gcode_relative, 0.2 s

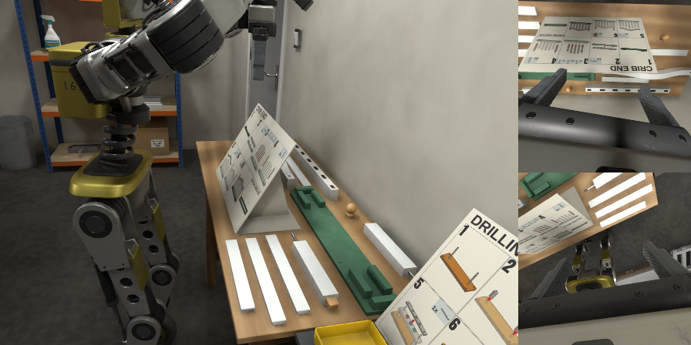R 361 -181 463, 0 0 -100, 0 -100 0, 110. L 368 166 425, 0 0 -100, 0 100 0, 110. Base. Camera 345 -973 588, 3 91 -41, 100 -1 5

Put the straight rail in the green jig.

M100 (base) 12.6 0.3 4.3
